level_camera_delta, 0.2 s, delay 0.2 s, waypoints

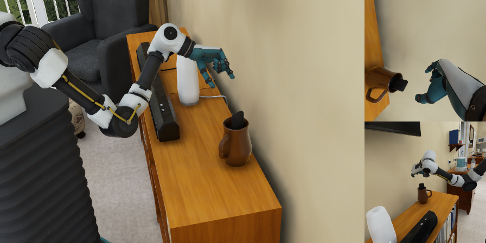R 81 696 1309, 47 68 -57, 77 0 64, 46, tips 15 5 125, 15 89 126, 7 43 74, -10 41 66, -21 39 60. Camera 983, -4 54 84, 100 7 0

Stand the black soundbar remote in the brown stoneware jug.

R500497501500500500499t500500500i500500500m500500500r500500500l500500500
